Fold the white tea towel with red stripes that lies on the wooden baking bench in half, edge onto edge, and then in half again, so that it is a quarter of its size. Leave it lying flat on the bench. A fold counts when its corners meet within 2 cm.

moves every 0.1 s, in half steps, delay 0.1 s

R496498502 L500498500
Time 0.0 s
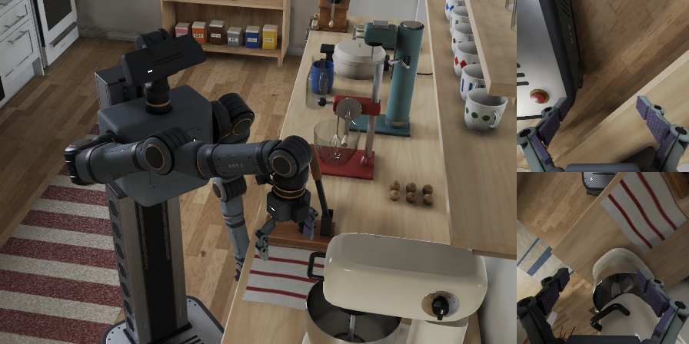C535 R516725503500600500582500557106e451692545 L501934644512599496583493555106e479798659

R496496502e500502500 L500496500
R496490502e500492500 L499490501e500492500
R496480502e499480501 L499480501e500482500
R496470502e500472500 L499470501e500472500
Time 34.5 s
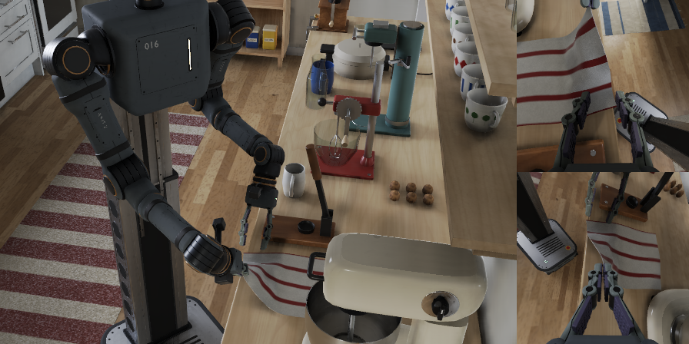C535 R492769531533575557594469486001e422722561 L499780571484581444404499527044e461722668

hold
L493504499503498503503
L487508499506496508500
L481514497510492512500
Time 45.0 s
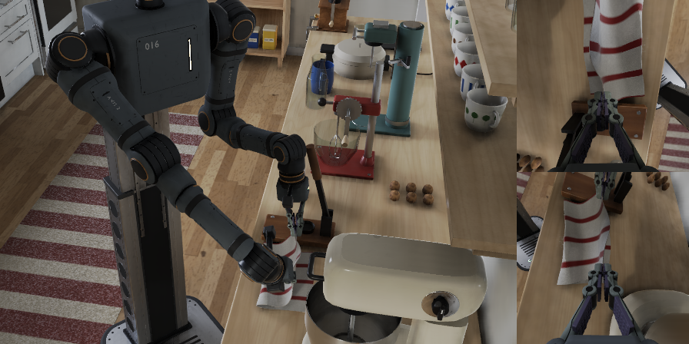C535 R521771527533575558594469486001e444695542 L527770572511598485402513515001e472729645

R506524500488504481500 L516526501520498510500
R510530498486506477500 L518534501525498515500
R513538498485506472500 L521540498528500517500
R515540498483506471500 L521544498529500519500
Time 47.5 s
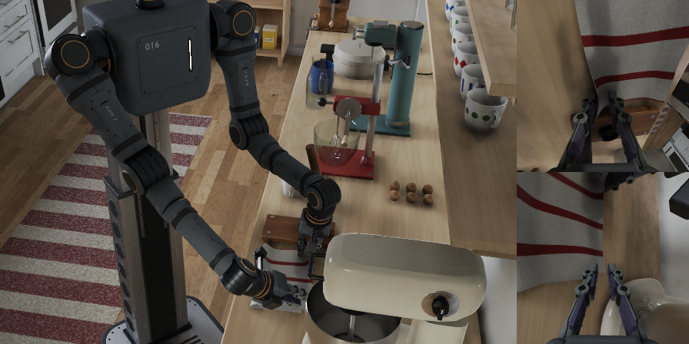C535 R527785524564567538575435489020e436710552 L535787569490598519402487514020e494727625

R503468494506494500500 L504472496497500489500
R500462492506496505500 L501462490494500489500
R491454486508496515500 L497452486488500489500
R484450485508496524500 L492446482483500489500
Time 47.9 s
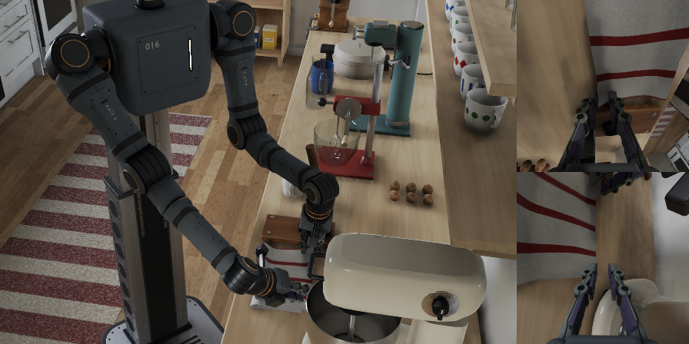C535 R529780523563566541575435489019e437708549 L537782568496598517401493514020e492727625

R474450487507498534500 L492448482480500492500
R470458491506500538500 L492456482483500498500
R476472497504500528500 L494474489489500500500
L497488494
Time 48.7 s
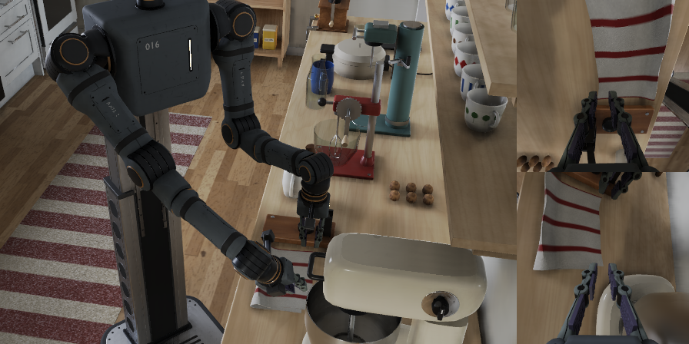C535 R524770520545577545589456487019e440704547 L536772564500600504401500515020e489728627

R466500507506498514500
R449502511508498521500
R440506512508498527500
R431512516510498531500
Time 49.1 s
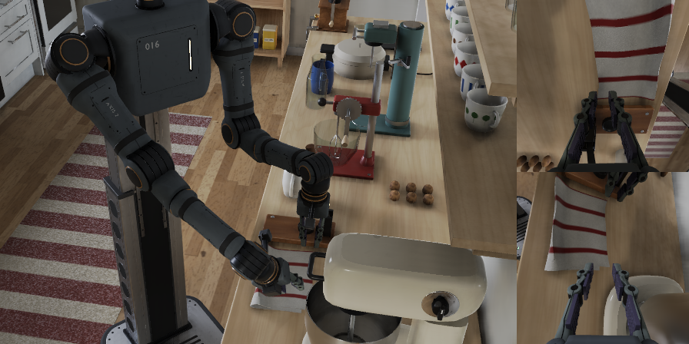C535 R520771520539579548592463486040e439705547 L536772564500600504401500515020e489728627

R430516517510498534500
R433522520510498531500
R440524518507500528500
R453524516505500524500
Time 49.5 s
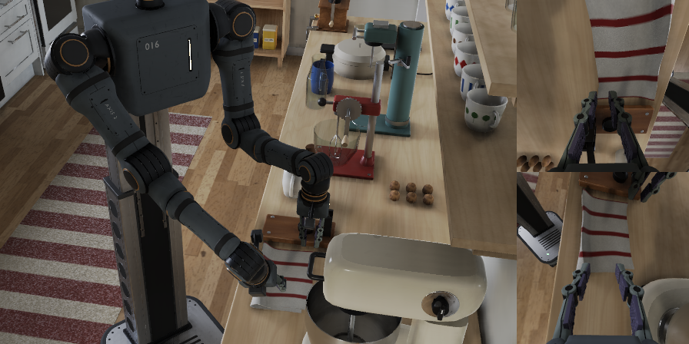C535 R508774523523582553597482486044e437707548 L536772564500600504401500515020e489728627

R467520513504500517500
R478512509503498511500
hold
hold
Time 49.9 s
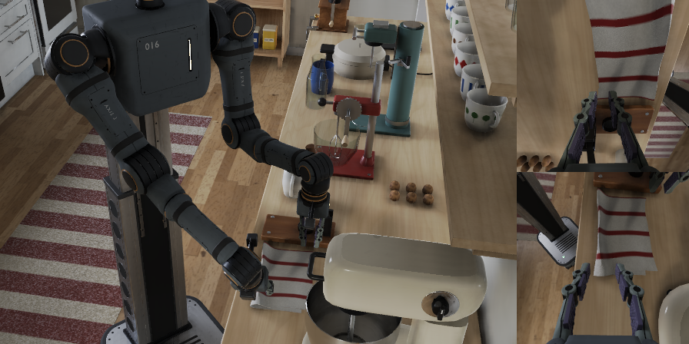C535 R501778525513583555599494485044e437707548 L536772564500600504401500515020e489728627

hold
R496506504497500500500
R496518507494500500500
R495530509492500500500
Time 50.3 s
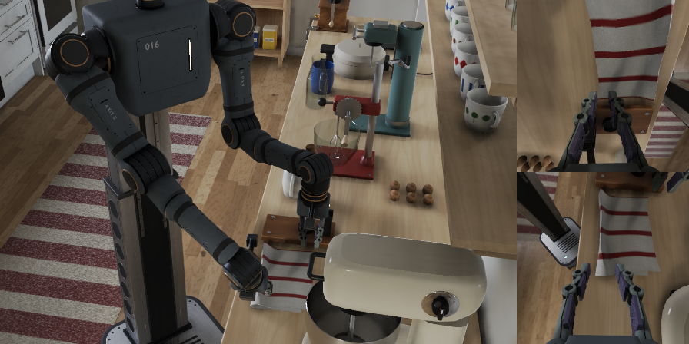C535 R501778525512583555599495486044e437707548 L536772564500600504401500515020e489728627

R498536509492500500500
R497534506492502500500
R497528506493502502500
R497518503
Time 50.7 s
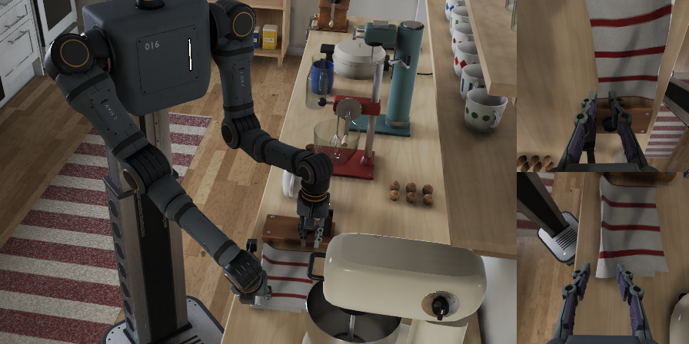C535 R500785526512585551599495486044e437708549 L536772564500600504401500515020e489728627

R497512503497500500495
R496502502
R492498503499500499488
R490496502
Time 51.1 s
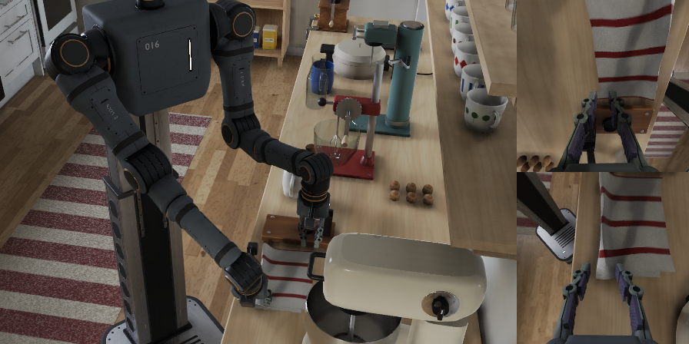C535 R500788527511586549599495485040e438708549 L536772564500600504401500515020e489728627

R489496503500500500495
R490496502
R489498503500500500494
R489498503
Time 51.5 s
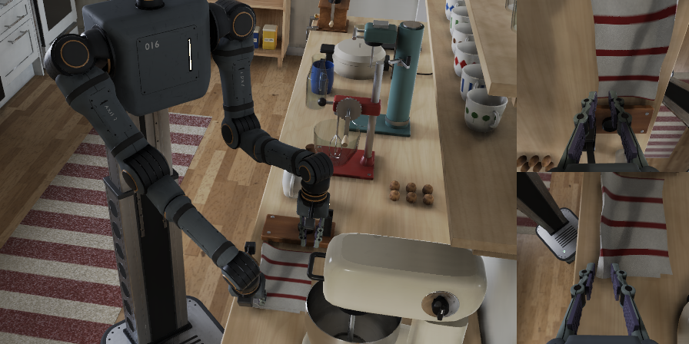C535 R499788527512587549599495485027e436710551 L536772564500600504401500515020e489728627

R489496503500500500493
R490496505
R490498505500500500493
R492500503
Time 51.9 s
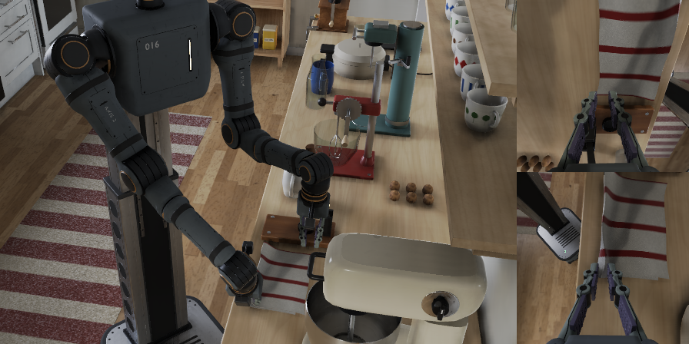C535 R498787527512587549599495485015e435711552 L536772564500600504401500515020e489728627

R492498503500500500495
R492498503
R492498503
R492498503
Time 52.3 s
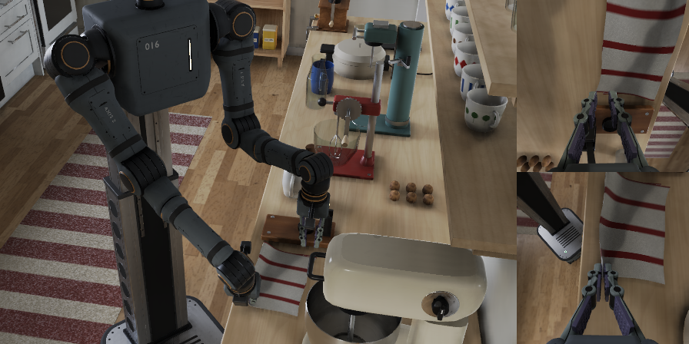C535 R496788527512586549599495485002e434712553 L536772564500600504401500515020e489728627

hold
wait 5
R499498501
hold
hold
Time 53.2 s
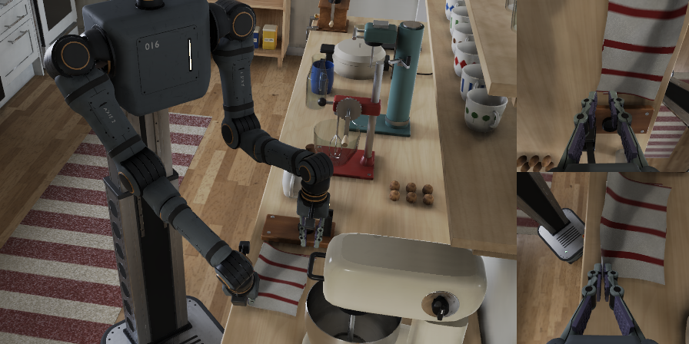C535 R496788527512586549599495485002e433713554 L536772564500600504401500515020e489728627

hold
L480500506493500502532
L459502512486500501500
L436506520476500502500
L422508523469500501500
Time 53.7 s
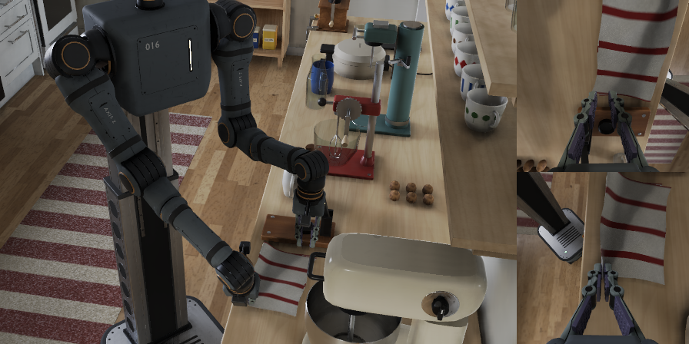C535 R496788527511586549599495485002e434713553 L532772565500600498401500515020e486729630

L412510528465500503500
L409512528463500504500
L415516533461500507500
L428524537462500509500
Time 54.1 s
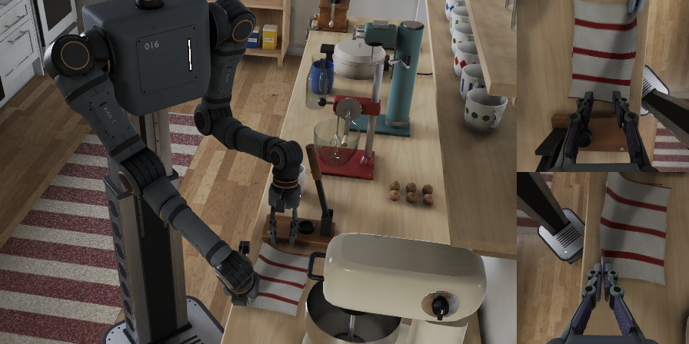C535 R496788527512586549599495485002e434713553 L516774569498597476401502514040e469729644

L452542532472500510500
L473558521483500506500
L491560510
L496550504
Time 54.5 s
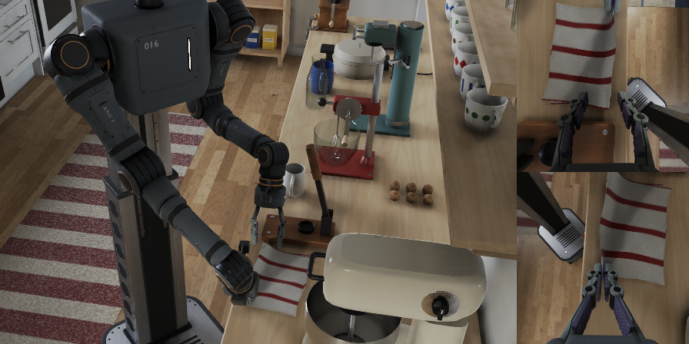C535 R496788527512586549599495485002e434713553 L508783574494592461401500514052e462725661

L499528501
hold
hold
hold
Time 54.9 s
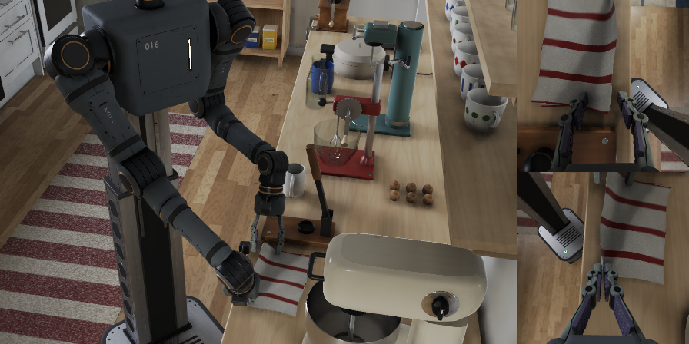C535 R496788527512586549599495485002e434713553 L508788574494592460401500514052e463725662

hold
hold
L496500502499500501493
L494498503499500501486
L493498505
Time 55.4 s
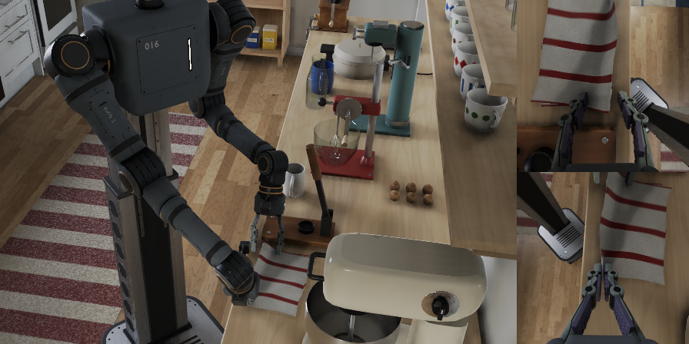C535 R496788527512586549599495485002e434713553 L508788574494592460401500514052e463725662

L493496502500500500481
L493498502
L493498502500500500492
L493498502
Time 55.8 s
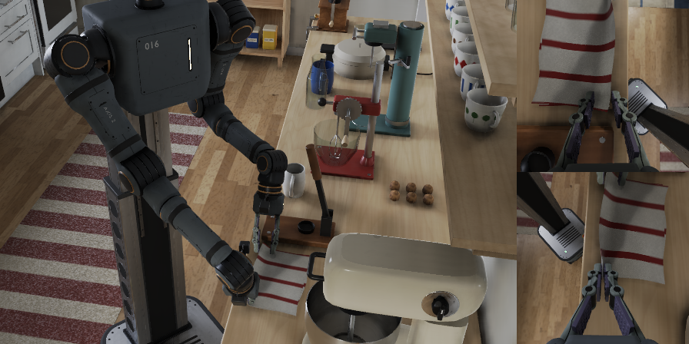C535 R496788527512586549599495485002e434713553 L507788575494591460401499514029e462725662

L493498502500500500490
L492498500
L490500502500500500492
L490500502
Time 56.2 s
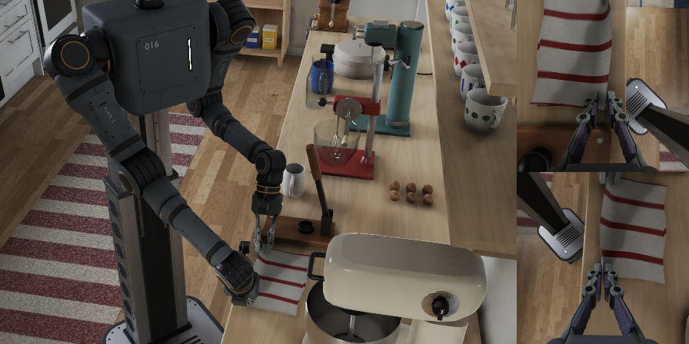C535 R496788527512586549599495485002e434713553 L506788575493591460401499514014e461724662

L489500503500500500495
L490498502
L490498502
hold
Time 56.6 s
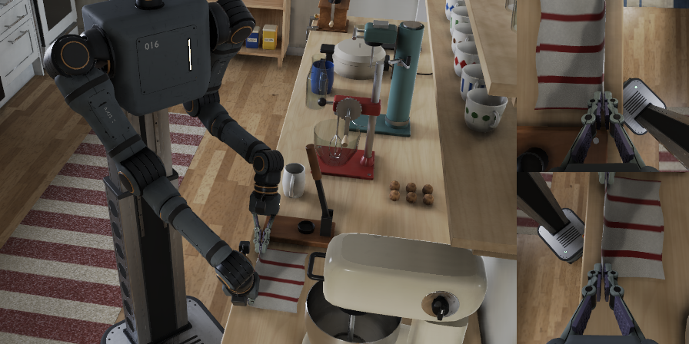C535 R496788527512586549599495485002e434713553 L504788575493591460401499514002e458724662

L496500502
hold
hold
hold
R496500502501500487500 L499498501499500499517
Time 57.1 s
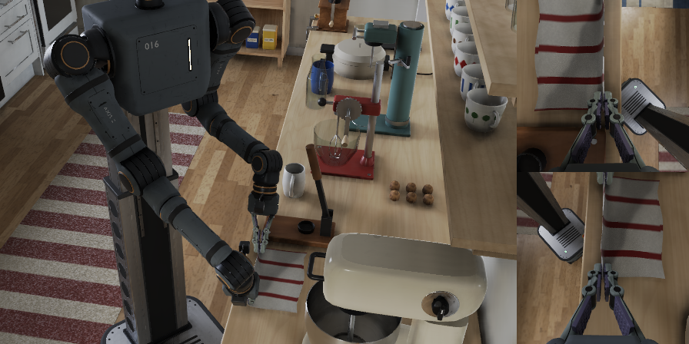C535 R496788527512586549599495485002e434713553 L503788575493591460401499514002e458723661

R493498502500500476500 L496498502500500500519
R489498503500500465500 L493498502
R489496503498500458500 L490496502500500503517
R489498503495500455500 L487492505497500503500
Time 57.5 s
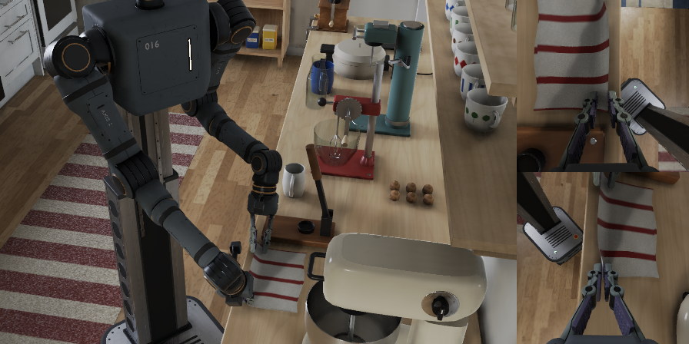C535 R495788527525584549597480485002e429717556 L503788575493591460401499514024e457723661

R490498505492498455500 L487488505493500502500
R490496505488496457500 L489480503490500505500
R490496505485496457500 L490474499490502505500
R492496503481496458500 L497470489497510503500
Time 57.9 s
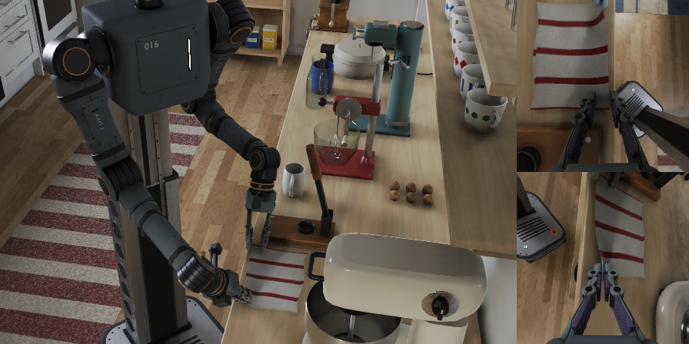C535 R493787528546576545588453489002e419724563 L501785575491589456401497514024e456722663

R493496505480496460500 L498472479504520501500
R493496505474496463500 L503470464510530501500
R493496505473494464500 L508472459513538501500
R495496506470494467500 L515474454514542502500
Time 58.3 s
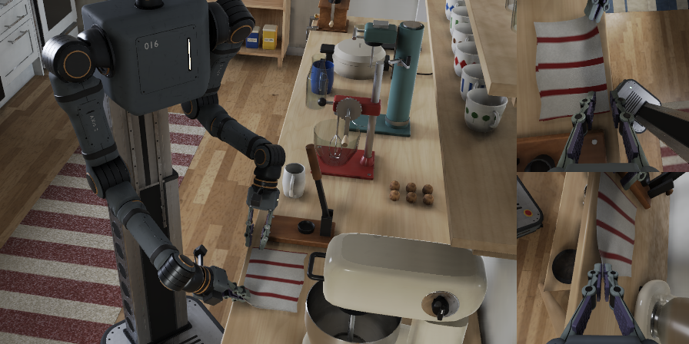C535 R492787528563568537573432499002e410728569 L501780571485590460404496527024e458724659

R496494504469494469500 L517480455513544504532
R496494507468492470500 L521480457512542505500
R495494506468490470500 L522480458510542507500
R496494507466490472500 L524480459507544507500
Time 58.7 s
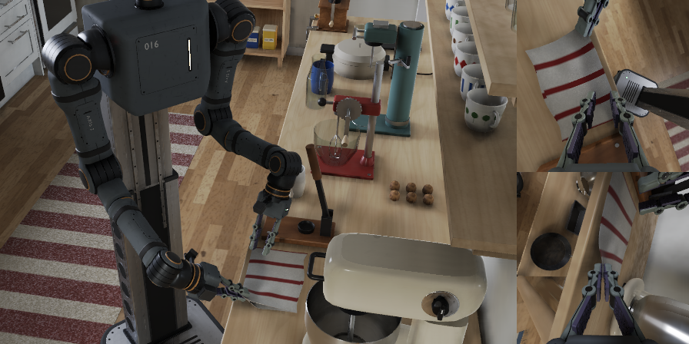C535 R491786529575561528558421517002e403729576 L504777562473593473415490552027e469729644

R496494504465488473500 L522482458505546507500
R497494506465486476500 L519484458502544504500
R496494507464486477500 L517486458500544503500
R496492507465484479500 L514488458497544500500
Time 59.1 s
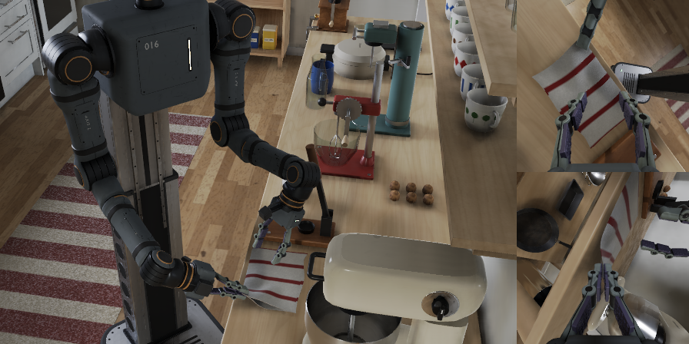C535 R491785530582553522542418539002e399730580 L509774555464592485434486573056e481729630

R496492507464484480500 L511488458496544499500
R497492506464482483500 L510490460493544499500
R499494507461482486500 L510490460491544498500
R499494507460482488500 L510492463490544499500
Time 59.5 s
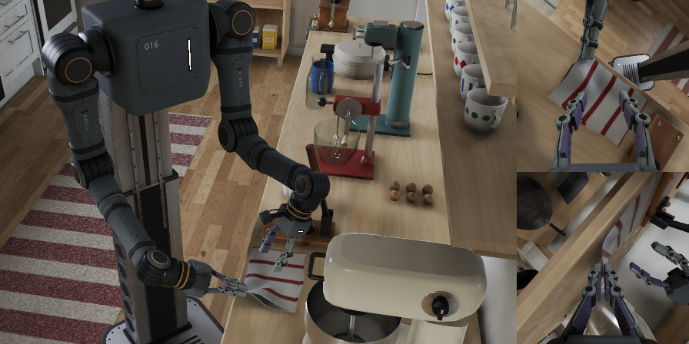C535 R491784531586547519528426561002e397730582 L511772547461592494457488590056e487726619

R500492508460482488500 L510492463490544499500
R499492510461482489500 L507492463489544498500
R499492510461482492500 L505492462487542496500
R499492510460482493500 L504494463487542496500
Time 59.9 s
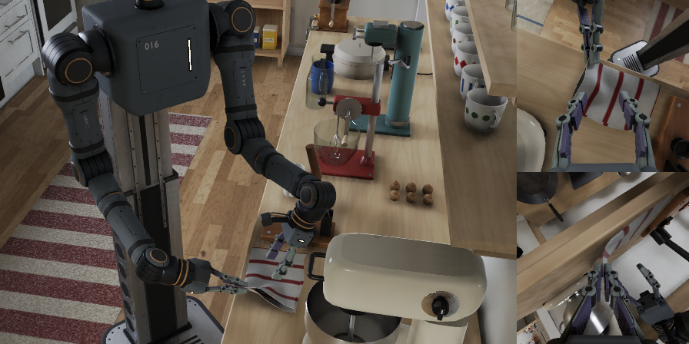C535 R491783532587545517514442580002e396730584 L513771539460592500485494599056e492722610

R499492510459482495500 L506494464487540496500
R500492511457484496500 L506494470489536498500
R500492511459486498500 L503494476490528499500
R500492511463488499500 L501496487493516499500
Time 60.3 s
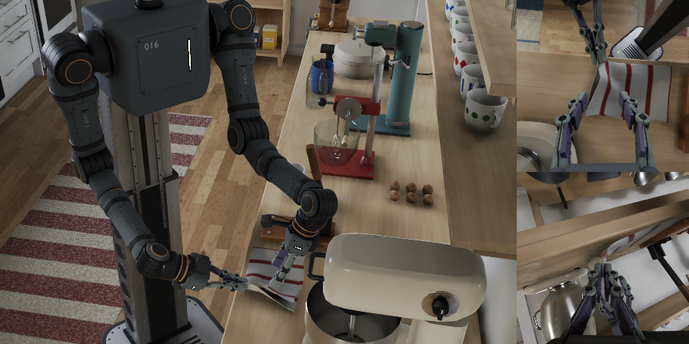C535 R491782533587547515503465594002e396730587 L514771533462593503510501600056e494717603

R502492510469490498500
R500494508480494498500 L500498500
L499498501500500500500
R499498501497498500500
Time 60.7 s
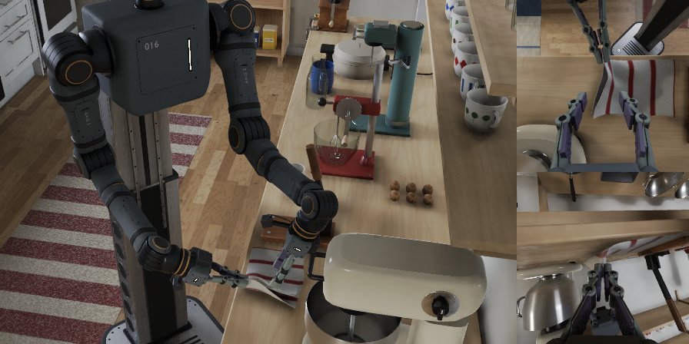C535 R491781535587548511497482598003e396729592 L514771531463593502514503599056e495716601

hold
hold
hold
hold
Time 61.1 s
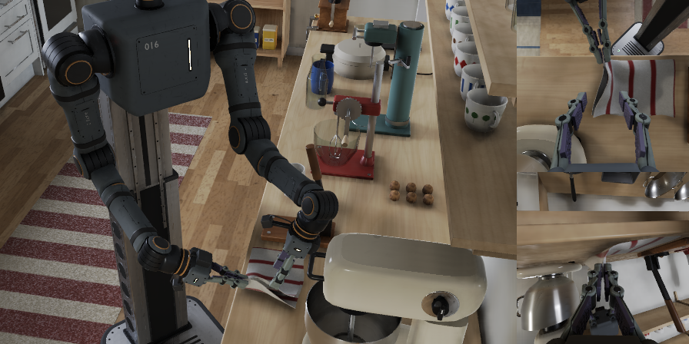C535 R491781535587548511497483598003e396729591 L514771531462593503515503599056e495716601

L499498504
hold
hold
L500496503
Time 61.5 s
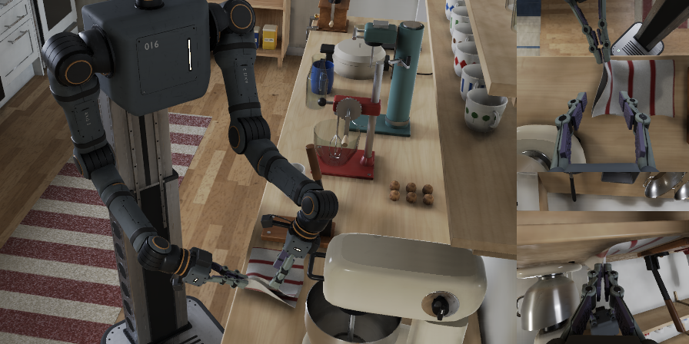C535 R491781535587548511497483598003e396729591 L514771532462593503514503599056e495716601

hold
hold
hold
L496508502503500497503
L493522502507500495500
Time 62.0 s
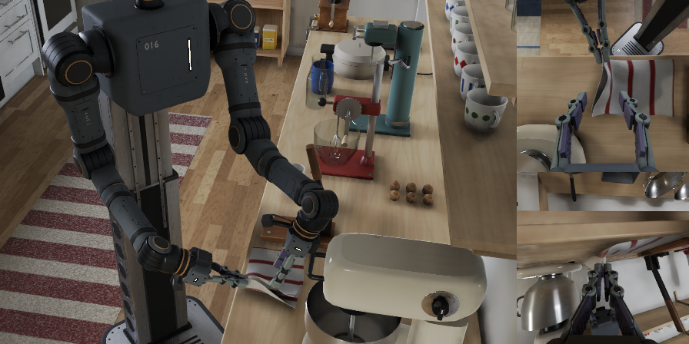C535 R491781535587548511497483598003e396729591 L514770532462593503514503599056e495716601

L490540499514500494500
L489552500518500492500
L489556500517500494500
L492552503511500494500
